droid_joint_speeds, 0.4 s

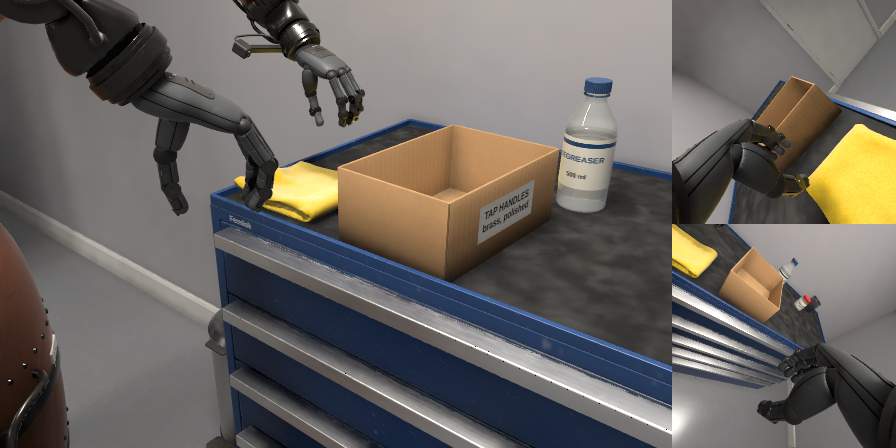R joints -66 17 -59 130 -7 8 -2, 428 -102 1082, 0 0 -100, 97 26 0, 45, tips 13 10 104, 17 68 105, 4 68 105, -10 69 102. L joints 3 44 -44 80 70 67 -119, 552 345 1019, 13 -14 -98, -67 72 -20, 40, tips 13 -13 105, 18 -65 106, 3 -65 106, -11 -66 102. Torso joints 153. Camera 502 -615 1293, 5 90 -43, 100 -6 -2

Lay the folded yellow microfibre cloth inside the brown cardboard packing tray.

[0.00, 0.00, 0.00, 0.00, 0.00, -0.01, 0.00, 0.44, 0.000, 0.000, 0.000, 0.000, 0.000, 0.000, 0.000, 0.000, 0.000, 0.000, 0.000, 0.000, 0.15, 0.03, -0.13, 0.18, 0.00, 0.00, -0.27, 0.50, 0.000, 0.000, 0.000, 0.000, 0.000, 0.000, 0.000, 0.000, 0.000, 0.000, 0.000, 0.000, 0.002]
